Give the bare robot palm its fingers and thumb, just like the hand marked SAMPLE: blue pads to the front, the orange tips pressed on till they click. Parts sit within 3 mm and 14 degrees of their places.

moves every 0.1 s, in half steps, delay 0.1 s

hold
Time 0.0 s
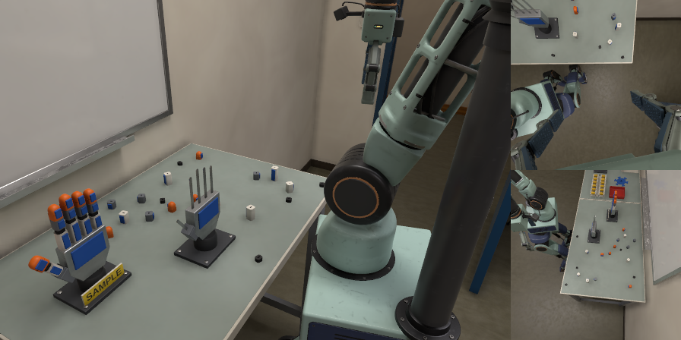C529 R565568466500600500525500597138e575497379

E500502
E501506
E501508
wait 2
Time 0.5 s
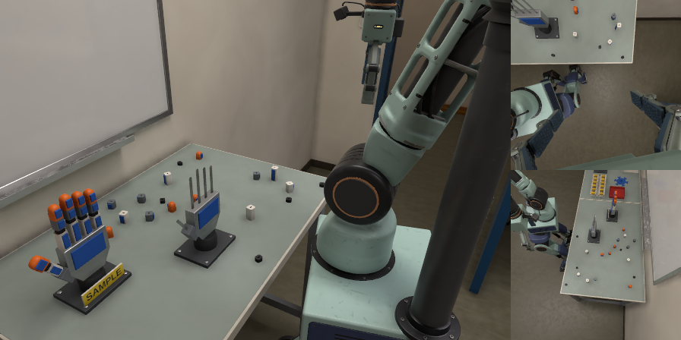C529 R565568466500600500525500597138e575497379

hold
hold
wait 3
R500496500
R500486500e500486500
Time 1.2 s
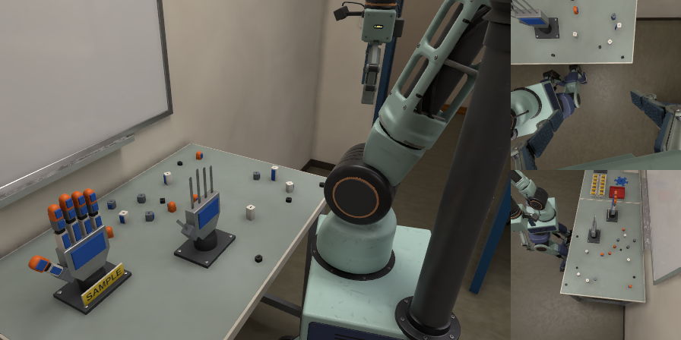C529 R565568466500600500525500597138e575497379

R500470500e500468500
R500456500e500458500
R500448500e500456500
R500450500e500456500
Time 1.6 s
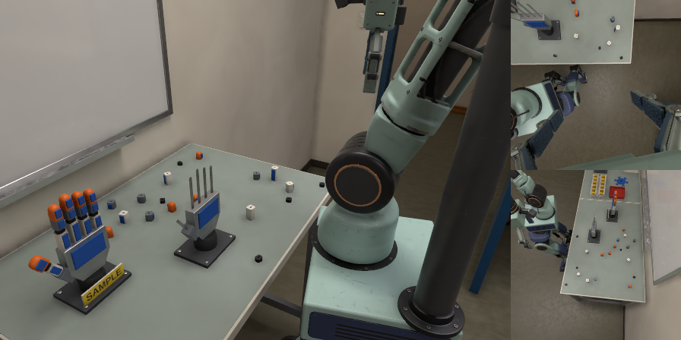C529 R565559466500600500525500597138e575489378

R500456500e500456500
R500458500e500458500
R500458500e500460500
R500462500e500460500
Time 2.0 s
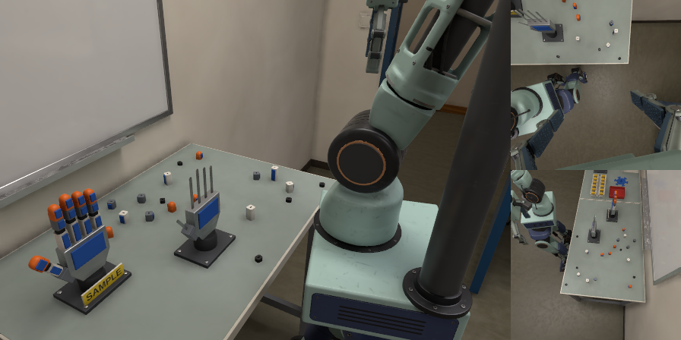C529 R565549466500600500525500597138e575480378

R500472500e500458500
R500488500e500474500
hold
hold
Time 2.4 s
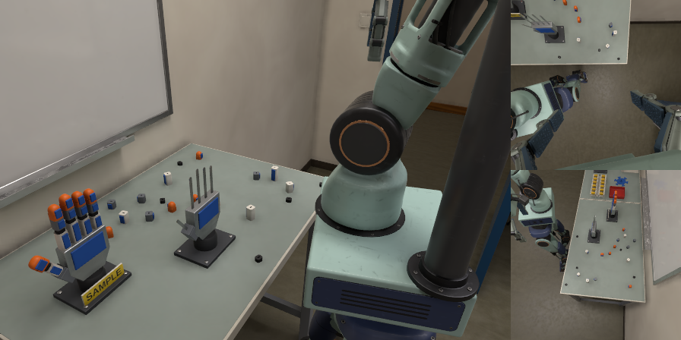C529 R565546466500600500525500597138e575474379

hold
hold
hold
Re514506501
Re524510504
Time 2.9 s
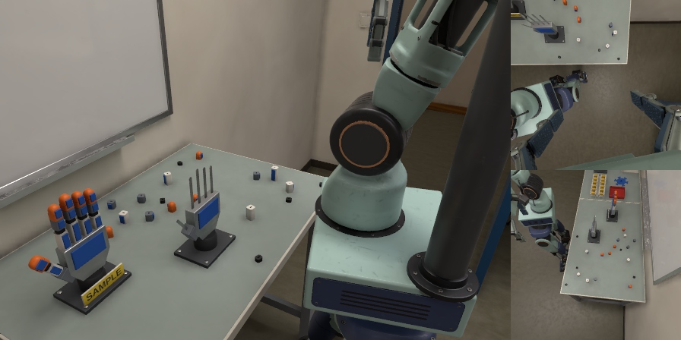C529 R564545466500600500525500597138e575474379

hold
hold
hold
hold
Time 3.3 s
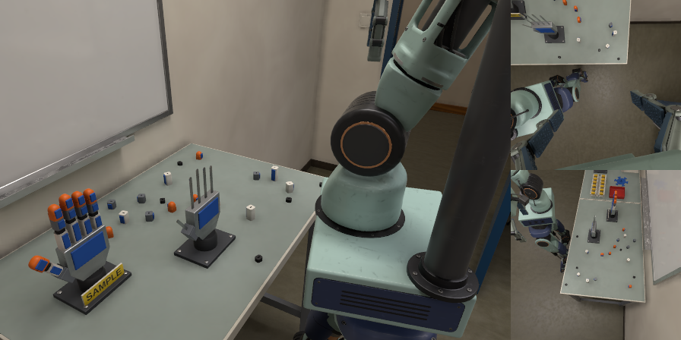C529 R564545466500600500525500597138e578476379

B500496497
B501491492
B501484487
B502479483
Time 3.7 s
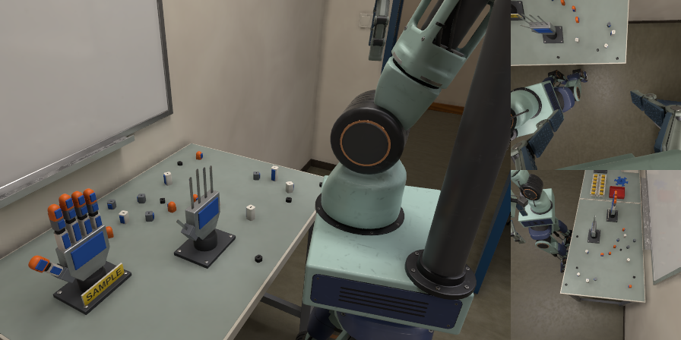C529 R566545468500600500527500596138e579476380

B502475479
B502471476
B502468473
B502466471
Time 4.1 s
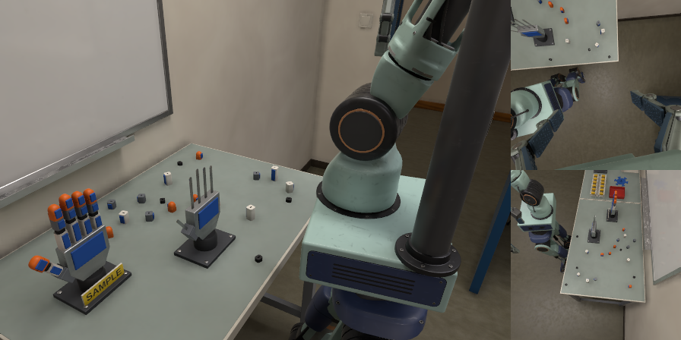C529 R574545478500600500533500594138e580476389

B502464470
B503464470
B503466471
B502467472
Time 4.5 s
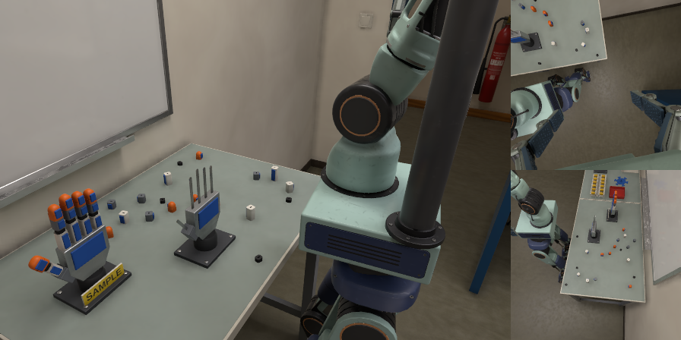C529 R587545493500600500543500590138e584476405

B502470475
B502474478
B502477481
B501482485
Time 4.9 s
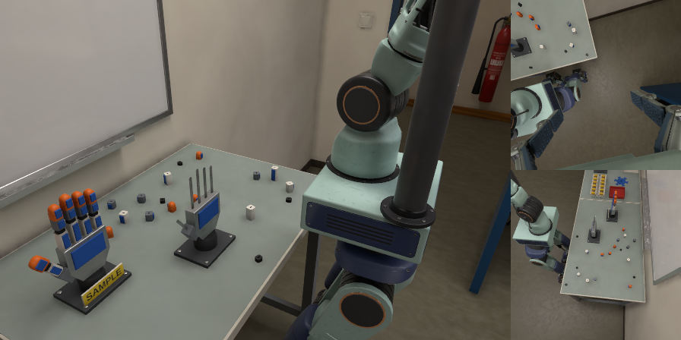C529 R596545502500600500549500587138e588476414

B501488490
B500494494
hold
hold
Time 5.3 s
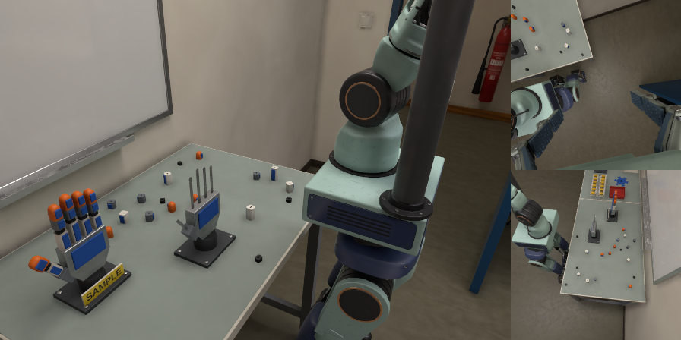C529 R599545504500600500551500586138e589476417

hold
hold
R488514504500500500460
R473530508500500500460
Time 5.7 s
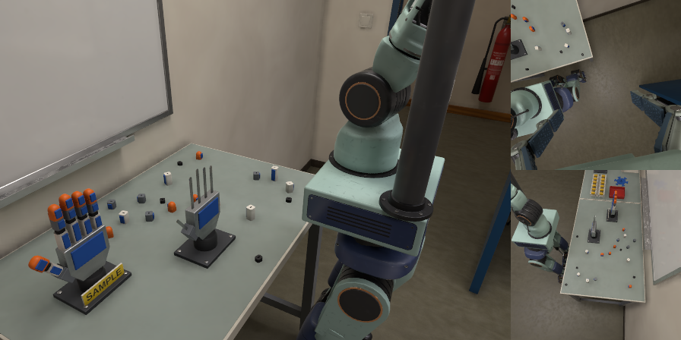C529 R598546504500600500551500586138e589476417

R451552514500498500460
R436568518500498500460
R423582522500498500460
R418588525500498500460
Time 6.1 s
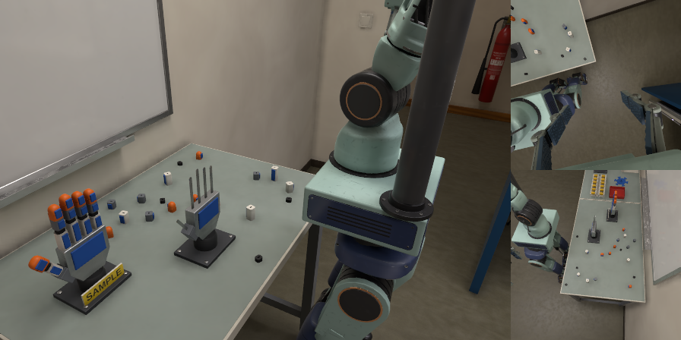C529 R587558507500600500550500587100e586474420

R415590526502498501460
R415590523502498501460
R415590523
R415590526502498501500
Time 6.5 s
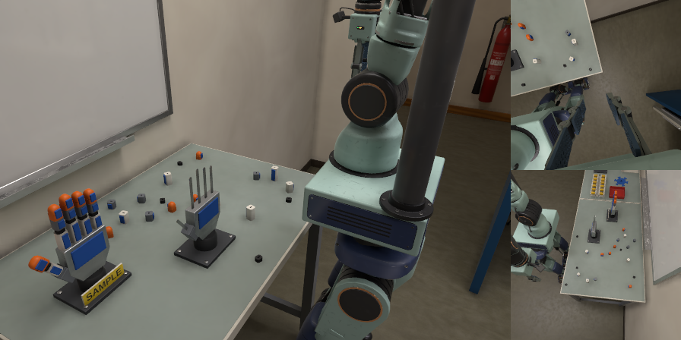C529 R567581513500600499548501588038e569469437

R415590526
R415592526
R415592526502498501500
R421592525
